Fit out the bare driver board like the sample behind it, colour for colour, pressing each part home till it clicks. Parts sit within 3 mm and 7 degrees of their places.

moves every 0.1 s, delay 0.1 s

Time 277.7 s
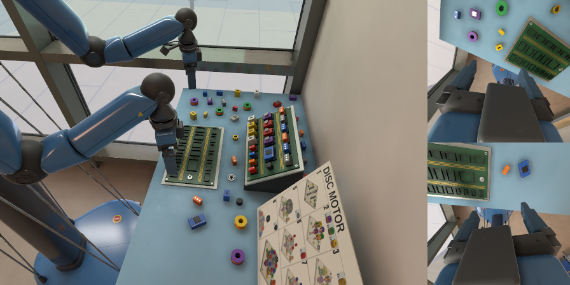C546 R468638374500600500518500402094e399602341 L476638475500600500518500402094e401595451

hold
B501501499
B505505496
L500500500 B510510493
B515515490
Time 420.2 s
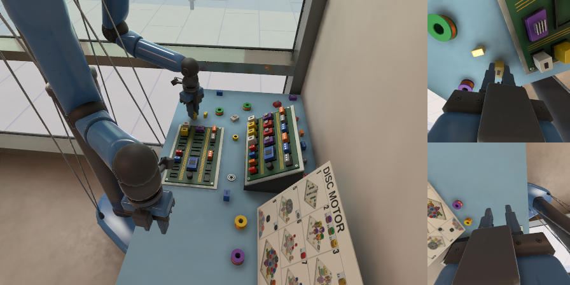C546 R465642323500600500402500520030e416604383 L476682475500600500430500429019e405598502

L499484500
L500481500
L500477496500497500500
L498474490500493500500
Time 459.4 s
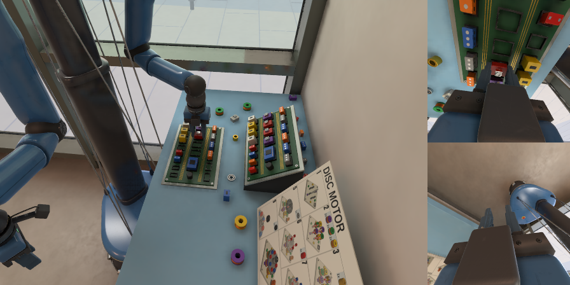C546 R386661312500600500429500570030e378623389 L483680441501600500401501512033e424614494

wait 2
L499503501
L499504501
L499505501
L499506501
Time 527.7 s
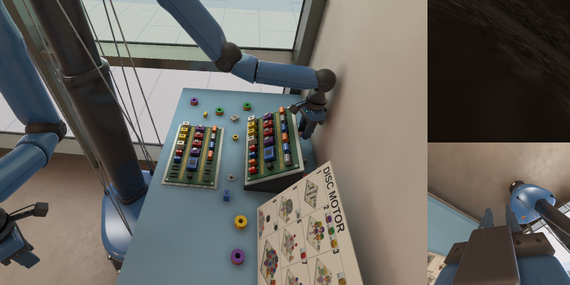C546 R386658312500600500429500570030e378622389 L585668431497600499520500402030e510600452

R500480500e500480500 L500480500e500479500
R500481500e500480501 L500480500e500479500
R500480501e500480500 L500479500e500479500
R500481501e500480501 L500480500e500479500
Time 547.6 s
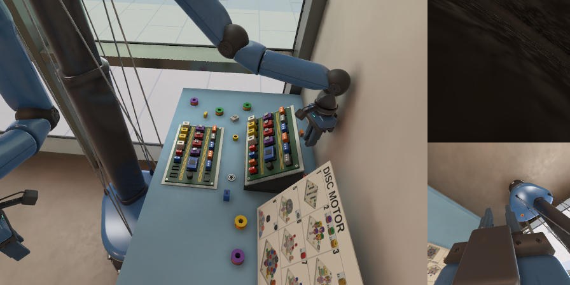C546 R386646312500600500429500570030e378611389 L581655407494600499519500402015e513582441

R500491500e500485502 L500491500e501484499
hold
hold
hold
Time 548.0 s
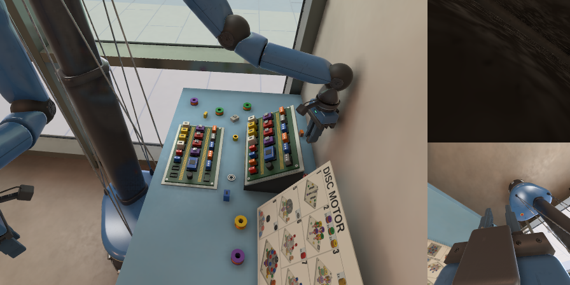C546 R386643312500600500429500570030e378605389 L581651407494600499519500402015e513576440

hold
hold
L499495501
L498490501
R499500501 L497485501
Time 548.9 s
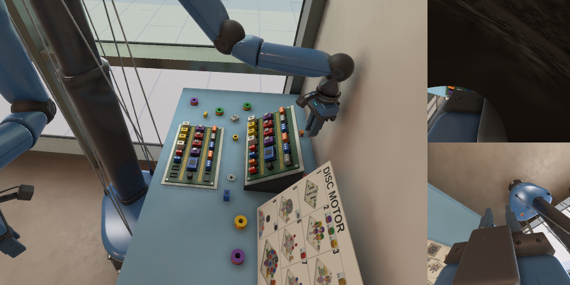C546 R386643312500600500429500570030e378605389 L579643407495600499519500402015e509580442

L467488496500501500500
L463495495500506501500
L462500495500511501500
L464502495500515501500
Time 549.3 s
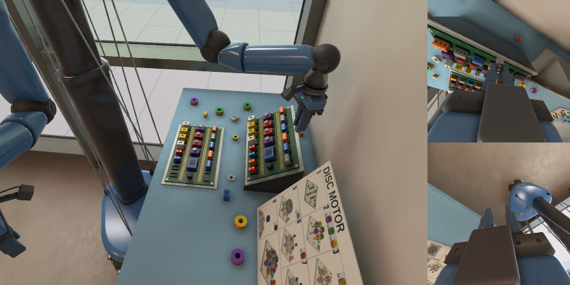C546 R386643312500600500429500570030e378605389 L565637405495600499516500401015e499588444

L467503496501517500500
L469504496501517500500
L471505495500517501500
L474505495500517501500
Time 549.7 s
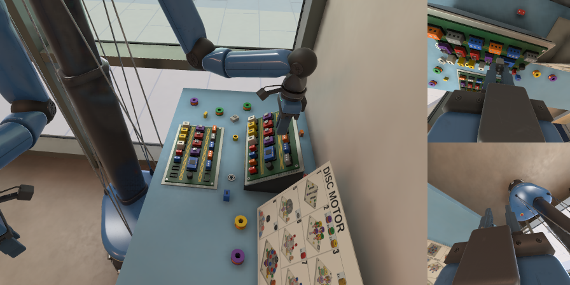C546 R386643312500600500429500570030e378605389 L551638403495600501491501400015e488595446

L476506495500516500500
L477507495500516500500
L478507496500517501500
L478507495500517501500
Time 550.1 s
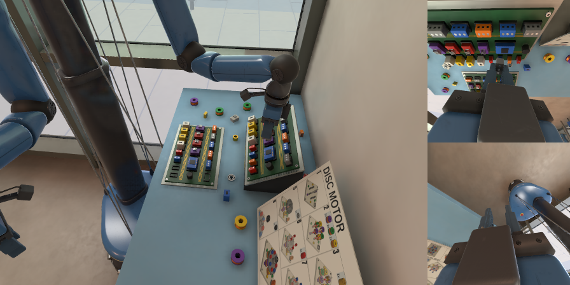C546 R386643312500600500429500570030e378605389 L540641401495600502466501406015e480598447

L478508494500517500500
L478508495500517500500
L479508495500516500500
L479509495500516500500
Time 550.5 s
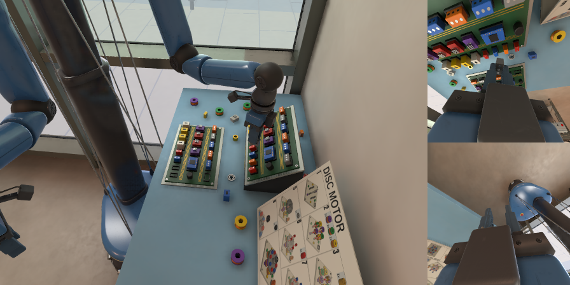C546 R386643312500600500429500570030e378605389 L530645399495600504443501418015e474600449

L479509495500517501500
L479509496500517501500
L479509496499516500500
L479510496499516500500
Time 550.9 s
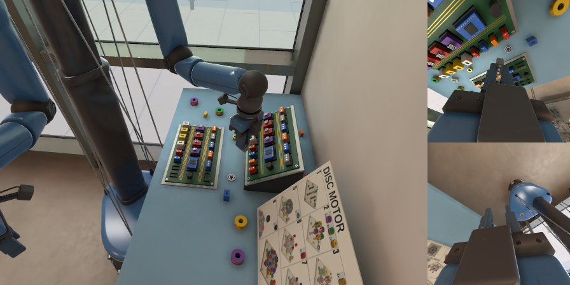C546 R386643312500600500429500570030e378605389 L521649396496600505424500435015e469602451

L480510496500517500500
L480511497500517500500
L480512498500517500500
L479513498500517500500
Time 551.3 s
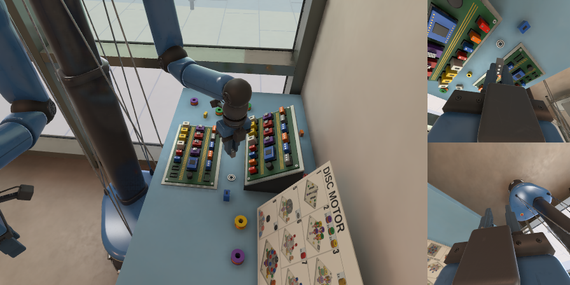C546 R386643312500600500429500570030e378605389 L512653395498600506410500457015e464603454

L478514497500516500500
L478514496500516500500
L479514496500515501500
L481514497500514501500
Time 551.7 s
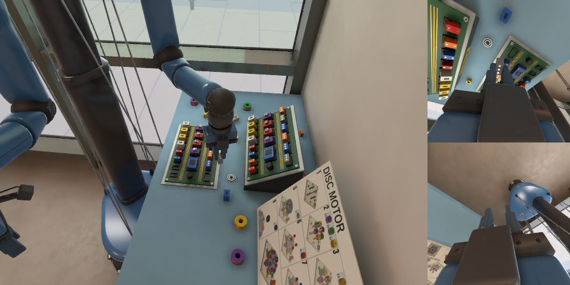C546 R386643312500600500429500570030e378605389 L502660393500600506402501481015e460604457

L482515498499513500500
L484516498499511500500
L487517498500510500500
L492517499500509500500
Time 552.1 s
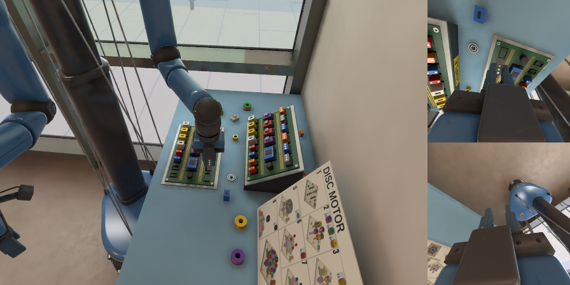C546 R386643312500600500429500570030e378605389 L494666392500600506400500501015e457604460

L496517499500507500500
L499515500500504500500
L500512500500502500500
L500509500
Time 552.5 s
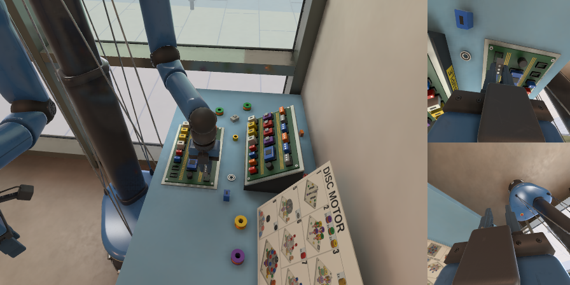C546 R386643312500600500429500570030e378605389 L492674392501600506401500511015e457604459

L501507500
L501504500
hold
hold
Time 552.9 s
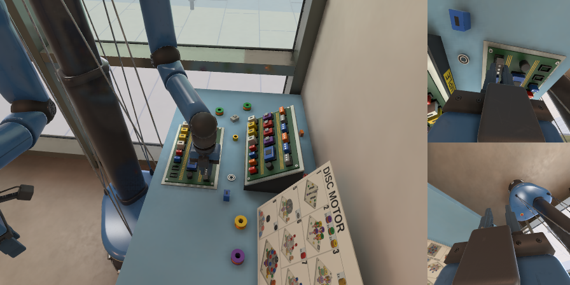C546 R386643312500600500429500570030e378605389 L492677392501600506401500512015e457604459

L501500500
L502500499
L502501499
L501502500
hold
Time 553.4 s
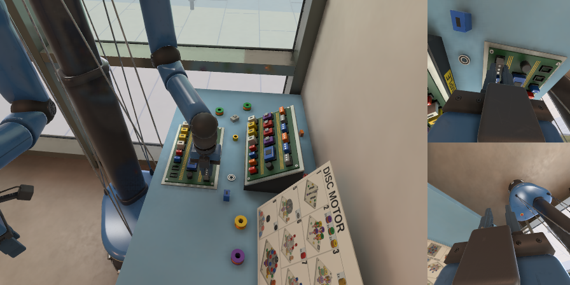C546 R386643312500600500429500570030e378605389 L493678391501600506401500512015e458604458

L500502500
L501503500
L501503500
hold
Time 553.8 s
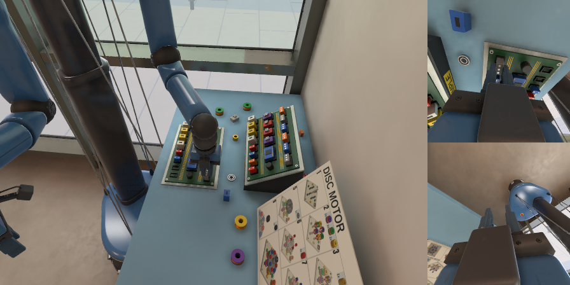C546 R386643312500600500429500570030e378605389 L493678391501600506401500512015e458604458

hold
L501504500
L501505500
L501505500
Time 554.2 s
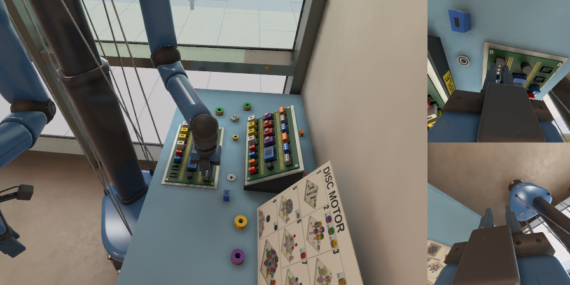C546 R386643312500600500429500570030e378605389 L493679391501600506401500512015e458604458

L501506500
L501506500
L501505501
R501500499 L501506501
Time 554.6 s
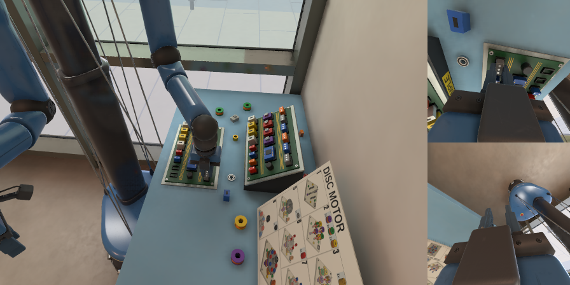C546 R386643312500600500429500570030e378605389 L493680391501600506401500512015e458604458

L501507501
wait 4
L501506500
L501505500
L500504500
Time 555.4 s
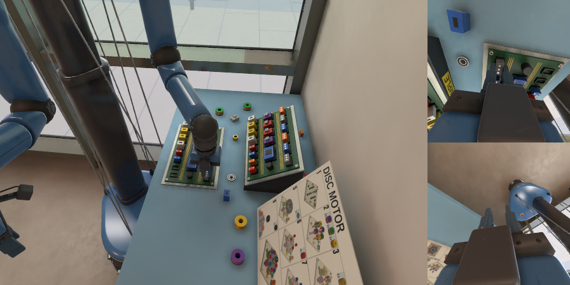C546 R386643312500600500429500570030e378605389 L493680391501600506401500512015e458604458

L500503500
L500501500
hold
L500500499
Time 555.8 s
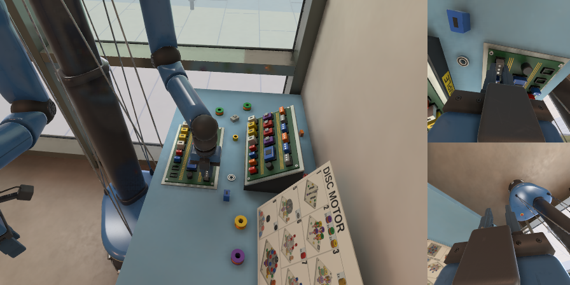C546 R386643312500600500429500570030e378605389 L493680391501600506401500512015e458604458

hold
hold
L501500499500500500515
L501500500500500500507
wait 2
L500500500
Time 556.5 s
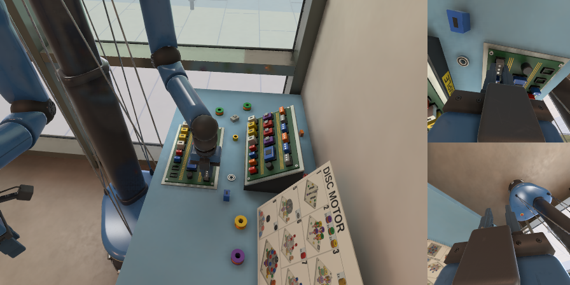C546 R386643312500600500429500570030e378605389 L493680391501600507401500512020e458604458

hold
hold
hold
L500496500500500500513
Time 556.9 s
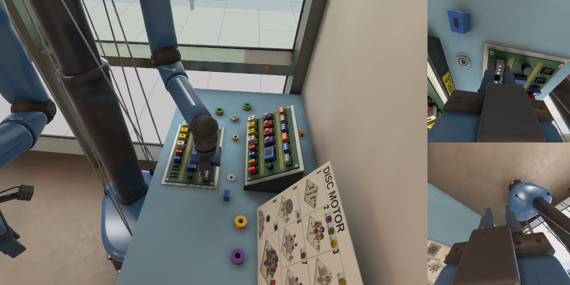C546 R386643312500600500429500570030e378605389 L493680391501600507401500512022e458604458

L499492501
L499487501
L500484500
L502480500500499500500
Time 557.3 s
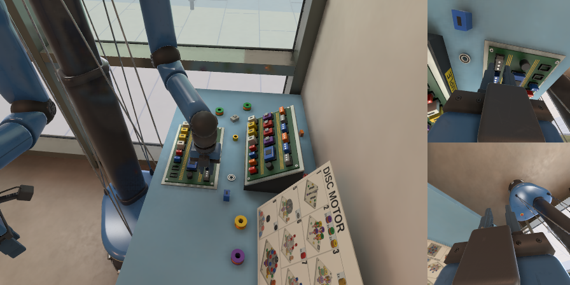C546 R386643312500600500429500570030e378605389 L492675391501600506401500512028e458604459

L505477500500496500500
L510475500500492500500
L514473500500489500500
L518475500500486500500
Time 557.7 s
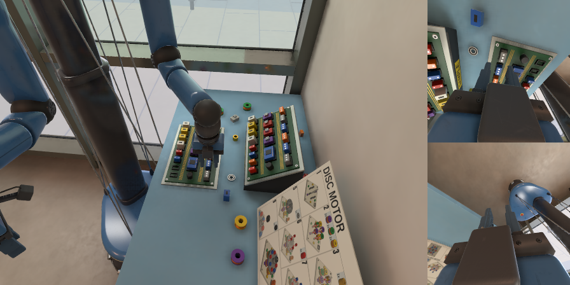C546 R386643312500600500429500570030e378605389 L496665392501600506400500503035e458604459

L521478499500484500500
L523481499501484500500
L524483498501484500500
L524486499500483500500
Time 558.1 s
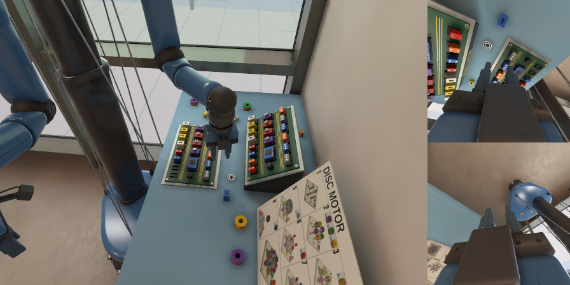C546 R386643312500600500429500570030e378605389 L505655391499600506402500480035e461603455

L524487500500483500500
L524488501500483500500
L523488501500483500500
L522488501501483500500
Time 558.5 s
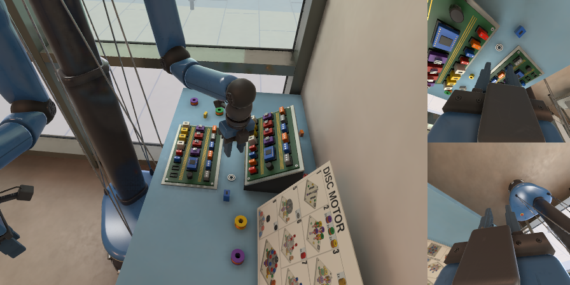C546 R386643312500600500429500570030e378605389 L516650391497600506411500455035e467602450

L522489500501484500500
L523490500500484500500
L524491500500483499500
L524491500500483499500
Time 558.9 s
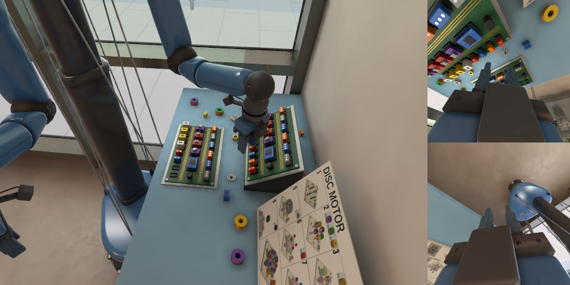C546 R386643312500600500429500570030e378605389 L526645391495600505425500433035e474600446

L523492500500483500500
L524492500500484500500
L525492500500484500500
L527493500500483500500
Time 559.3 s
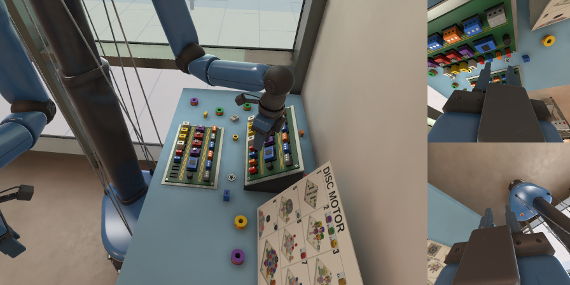C546 R386643312500600500429500570030e378605389 L537642391494600504445500417035e481597442

L528494500500483500500
L528494499500484500500
L528494498500485499500
L528495499500486499500
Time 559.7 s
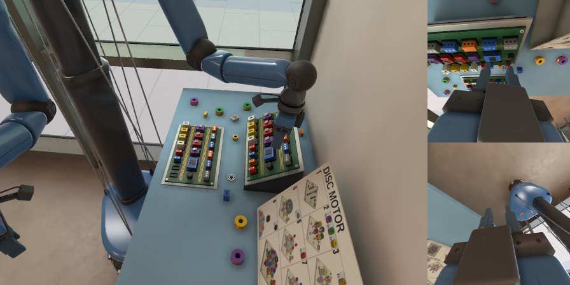C546 R386643312500600500429500570030e378605389 L549639391493600503468500405035e490592439

L528495499500487500500
L528495500500488500500
L527495499500489499500
L525496499
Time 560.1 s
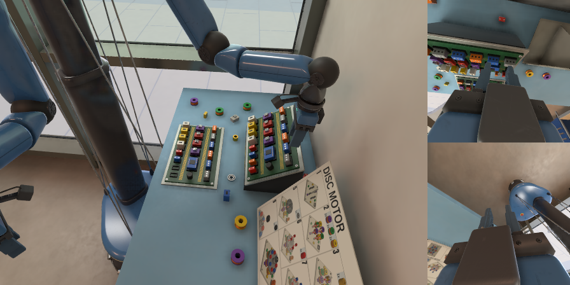C546 R386643312500600500429500570030e378605389 L561637391493600502487501401035e499585436

L524497499499498500500
L521498499
L518498499
L516498499
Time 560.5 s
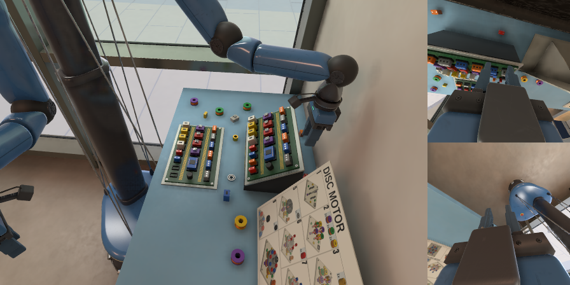C546 R386643312500600500429500570030e378605389 L571636390493600501491500400035e507578433

L514498500
L511499500
L509499500
L507498499
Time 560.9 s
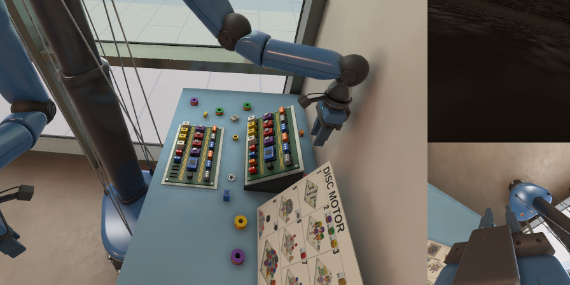C546 R386643312500600500429500570030e378605389 L577636390493600501491500400035e513572432

L505498499
hold
hold
hold
hold
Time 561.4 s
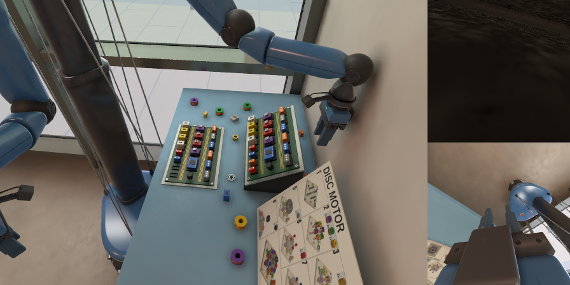C546 R386643312500600500429500570030e378605389 L579635390493600501491500400035e515569431

L500501500
R500503500 L500503500
R500508500e500508500 L500508500e500508500
R500514501e500516500 L500514500e499516500
R500518500e500520500 L500519500e500521500
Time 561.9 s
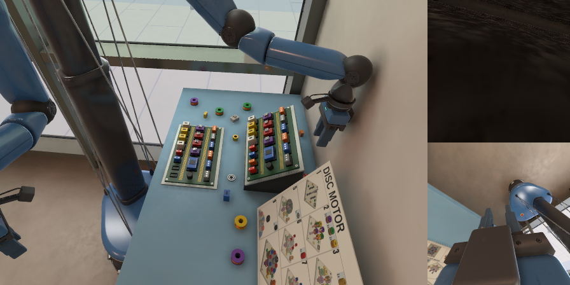C546 R386645312500600500429500570030e378606389 L579637390493600501491500400035e515570431

R500523500e500520501 L500522500e500520500
R500525500e500520501 L500524500e500519500
R500523500e500520501 L500524500e500519499
R500521500e500520500 L500521500e500520500
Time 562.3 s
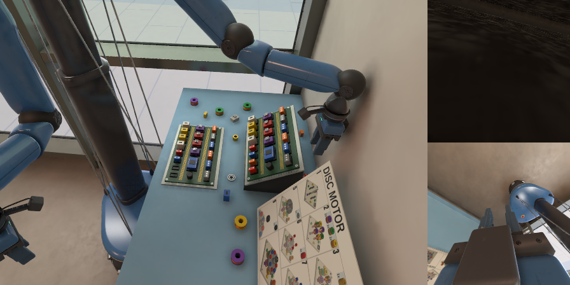C546 R386655312500600500429500570030e378615389 L579647390493600501491500400035e515579431

R500518500e500520500 L500518501e500521500
R500518500e500520500 L500518501e500521500
R500520500e500520500 L500520500e500520500
R500521500e500520501 L500521500e500520499
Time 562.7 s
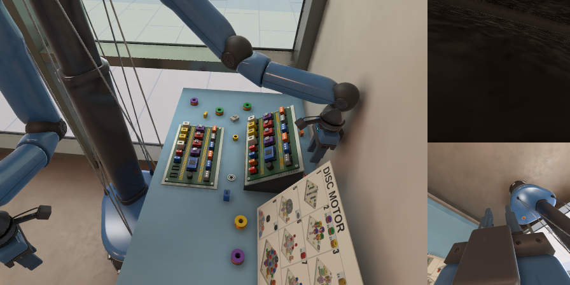C546 R386664312500600500429500570030e378624389 L579656390493600501491500400035e515587431

R500519500e500520500 L500519500e500520500
R499519500e500520500 L500518500e500520500
R499519500e500520500 L500519500e500520500
R500520501e500520500 L500520500e500520500
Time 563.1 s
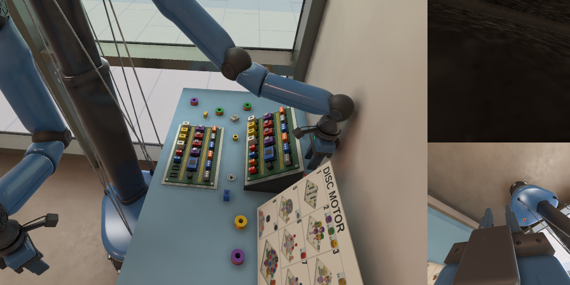C546 R386673312500600500429500570030e378633389 L579665390493600501491500400035e515596431

R500520501e500520500 L500520500e500520500
R500519500e500520500 L500519500e499521500
R500519500e500520499 L500519500e499521500
R500518500e500520499 L499518500e499521500
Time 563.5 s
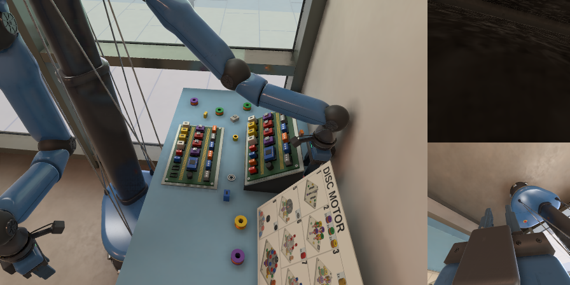C546 R386682312500600500429500570030e378642390 L579674390493600501491500400035e515605431

R500515500e500520499 L499515500e499521500
R500509500e500515498 L500510500e499516500
hold
R500501500
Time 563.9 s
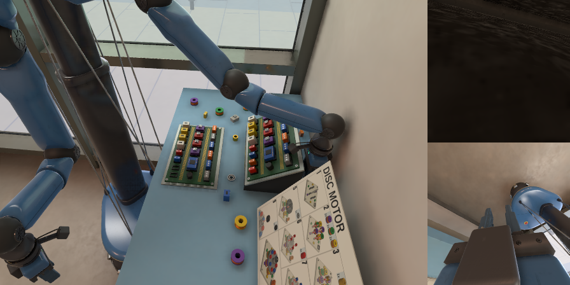C546 R386688312500600500429500570030e378650389 L579681390493600501490500400035e515614431

hold
hold
hold
L500502500
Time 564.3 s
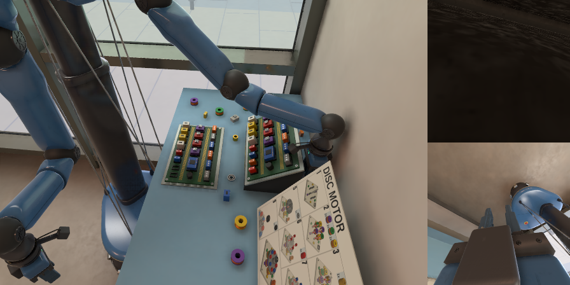C546 R386688312500600500429500570030e378650389 L579681390493600501491500400035e515614431

L500503501
L500503501
L500503501
L500502500
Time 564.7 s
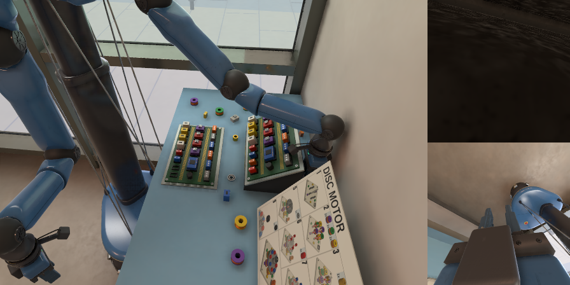C546 R386688312500600500429500570030e378650389 L579682390493600501491500400035e515614431

hold
hold
L500500500500500500465
hold
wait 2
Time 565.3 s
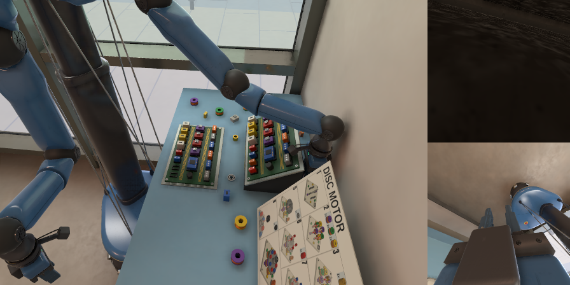C546 R386688312500600500429500570030e378650389 L579682390493600501491500400035e515613431

hold
hold
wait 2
R500498500 L500498500
R500494500e500495500 L500494500e499496500
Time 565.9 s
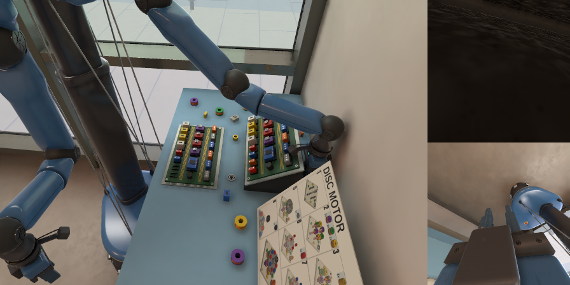C546 R386688312500600500429500570030e378650389 L579682390493600501491500400021e515613431

R500489500e500489500 L500489500e499489500
R499484500e500483500 L500483500e500483500
R499479500e500481500 L499478501e499481500
R500474500e500479499 L499474501e499481500
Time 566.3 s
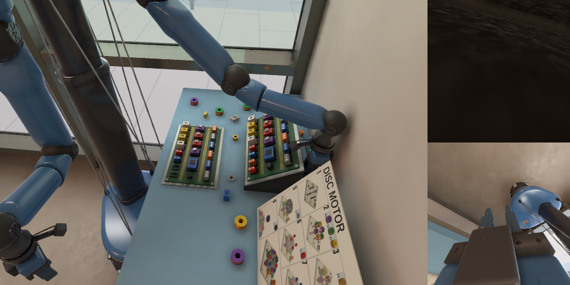C546 R386682312500600500429500570030e378646389 L579676390493600501491500400021e515609431

R500475500e500479499 L500476500e499480500
R500478500e500480500 L500479500e500480500
R500480500e500480500 L500480500e500480500
R500481500e500480501 L500481500e500480500
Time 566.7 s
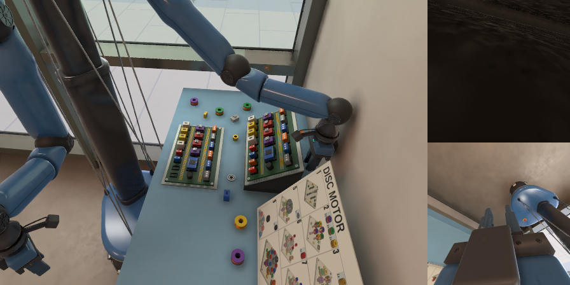C546 R386672312500600500429500570030e378637388 L579666390493600501491500400021e515601431

R500481501e500480501 L500480500e500480500
R500480501e500480500 L499479500e499481500
R500480500e500480500 L499480500e499480500
R500480500e500480500 L500481501e500479500
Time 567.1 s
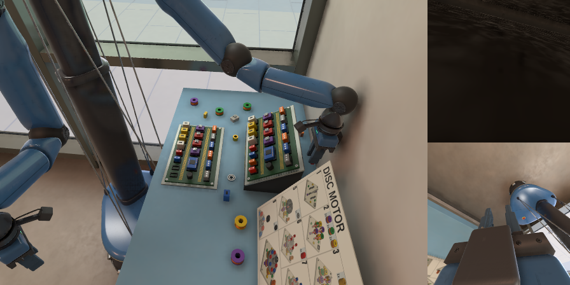C546 R386663312500600500429500570030e378628389 L579657390493600501491500400021e515592431

R500480500e500480500 L500480500e500479500
R500479500e500480500 L500479500e500480500
R499480500e500480500 L500480500e500480500
R499481500e500480500 L500481501e500480500
